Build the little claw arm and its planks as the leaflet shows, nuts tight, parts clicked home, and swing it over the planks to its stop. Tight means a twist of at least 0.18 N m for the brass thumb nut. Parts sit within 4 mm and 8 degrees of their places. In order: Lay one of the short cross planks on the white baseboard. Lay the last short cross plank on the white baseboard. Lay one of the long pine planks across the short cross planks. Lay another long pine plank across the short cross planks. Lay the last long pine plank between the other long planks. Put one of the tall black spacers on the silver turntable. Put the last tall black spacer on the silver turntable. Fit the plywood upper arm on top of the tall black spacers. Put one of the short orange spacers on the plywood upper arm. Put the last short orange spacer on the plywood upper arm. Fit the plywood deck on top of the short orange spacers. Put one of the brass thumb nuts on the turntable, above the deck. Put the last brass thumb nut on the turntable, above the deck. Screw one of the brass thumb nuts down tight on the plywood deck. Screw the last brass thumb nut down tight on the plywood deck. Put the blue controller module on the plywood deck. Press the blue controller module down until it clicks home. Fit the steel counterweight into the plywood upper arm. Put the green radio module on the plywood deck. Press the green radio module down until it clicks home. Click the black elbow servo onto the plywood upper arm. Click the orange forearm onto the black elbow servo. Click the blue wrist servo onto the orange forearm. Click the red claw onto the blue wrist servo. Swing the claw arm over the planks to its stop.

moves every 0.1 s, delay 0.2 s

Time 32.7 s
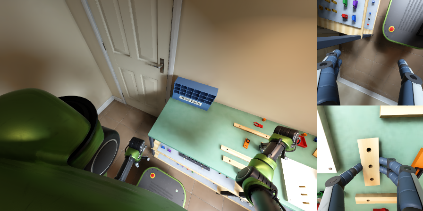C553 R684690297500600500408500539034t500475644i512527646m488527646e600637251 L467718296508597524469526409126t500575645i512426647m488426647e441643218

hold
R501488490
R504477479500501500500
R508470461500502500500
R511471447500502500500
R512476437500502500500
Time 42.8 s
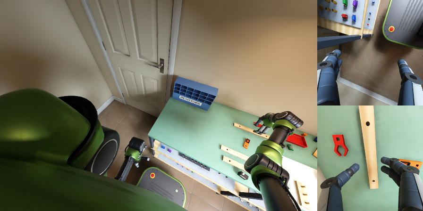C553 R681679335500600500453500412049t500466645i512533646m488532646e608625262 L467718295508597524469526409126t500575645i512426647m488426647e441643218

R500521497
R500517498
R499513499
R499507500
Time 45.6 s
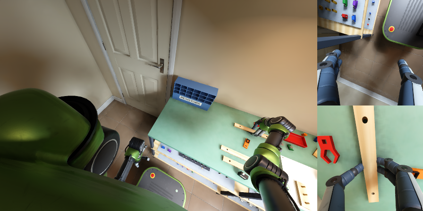C553 R681687331501600500454500411026t500478644i512521646m488521646e607628259 L467718295508597524469526408126t500575645i512426647m488426647e441643217

R504483433
R504487430
R504489429
R506490429
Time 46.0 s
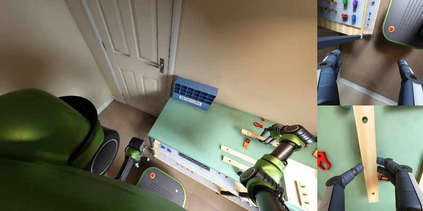C553 R683681311501600501454501411026t500478644i512521646m488521646e603638247 L467718295508597524469526409126t500575645i512426647m488426647e441643218

R510490430
R515490432
R523490434
R529490436
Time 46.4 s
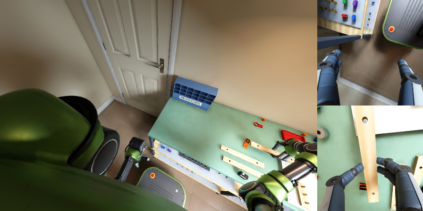C553 R685678290501600501454501411026t500478644i512521646m488521646e601642238 L467718296508597524469526409126t500575645i512426647m488426647e441643218

R535490439
R538489442
R542489444
R543489446
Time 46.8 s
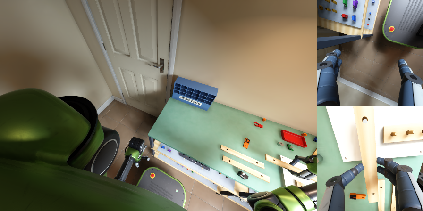C553 R697675266500600500454501411026t500478644i512521646m488521646e608640229 L467718296508597524469526409126t500575645i512426647m488426647e441643218

R545490446499500500500
R544491448
R537495456
R528500466
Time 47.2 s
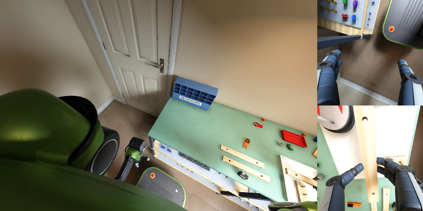C553 R713672247500600500454500411026t500478644i512521646m488521646e620630222 L467718296508597524469526409126t500575645i512426647m488426647e441643218

R516502480t500515495i500485495
hold
hold
hold
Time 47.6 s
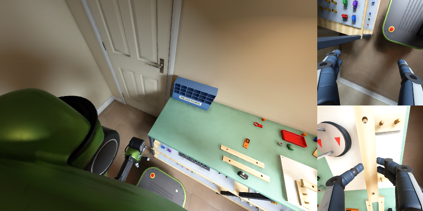C553 R721672239500600500454500411026t500477644i512521646m488521646e627624219 L467718296508597524469526409126t500575645i512426647m488426647e441643218

hold
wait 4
R499498501
hold
R499498500
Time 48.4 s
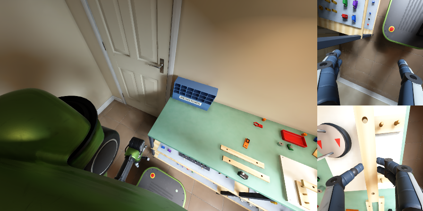C553 R721672239500600499454500411026t500477644i512521646m488521646e627624219 L467718296508597524469526409126t500575645i512426647m488426647e441643218

hold
hold
R498505500500500499500
R498511500
R498513500
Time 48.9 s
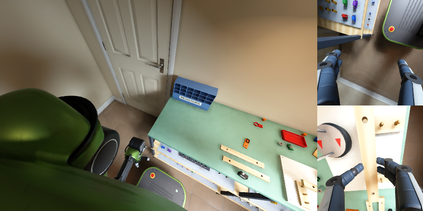C553 R721672239500600499454500411026t500477644i512521646m488521646e627624219 L467718296508597524469526409126t500575645i512426647m488426647e441643218

R498510500
hold
hold
R499499500
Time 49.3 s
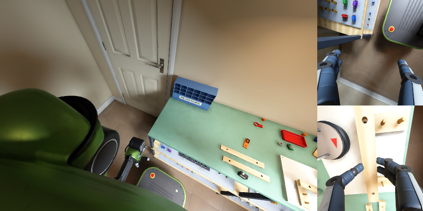C553 R721677239501600499454500411026t500477644i512521646m488521646e626625219 L467718296508597524469526409126t500575645i512426647m488426647e441643218

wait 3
R499500500499500499500
R499501500
R499503500
R499504500
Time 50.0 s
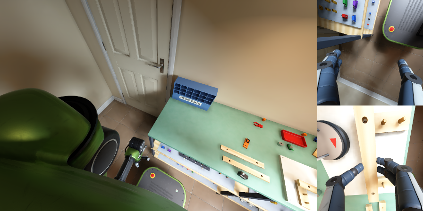C553 R721677239501600499454499411026t500477644i512521646m488521646e626625219 L467718296508597524469526409126t500575645i512426647m488426647e441643218

R499505500
R499505500
R499505500
R499505499
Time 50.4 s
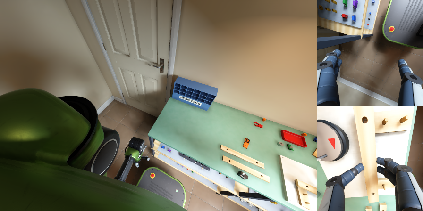C553 R721679239502600498454499411026t500477644i512521646m488521646e626625219 L467718296508597524469526409126t500575645i512426647m488426647e441643218

R499506499
R499506499
R498506500
R498505500
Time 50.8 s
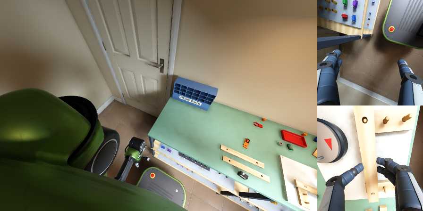C553 R721682239501600498454499411026t500477644i512521646m488521646e626625219 L467718296508597524469526409126t500575645i512426647m488426647e441643218

R498503500
hold
hold
Rt500511497i500489496m500490497
